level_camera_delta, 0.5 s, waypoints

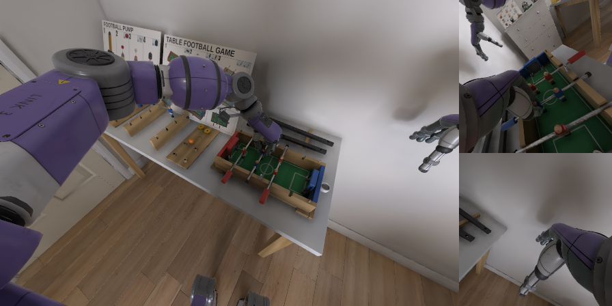R 491 304 248, 0 100 0, 50 0 86, 96, tips 15 -12 123, 21 106 124, 4 106 125, -13 107 122. L 116 403 327, 6 100 0, -87 5 49, 1, tips 15 -35 124, 16 -57 126, 7 -44 63, -10 -43 56. Base. Head 14 52. Camera 1238, 0 78 62, 100 0 0

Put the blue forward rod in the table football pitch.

R500500500500500500500t500500500i500500500m500500500r500500500 L500501500500500500512t500509500i499490499m500502504r500501505 B500500500
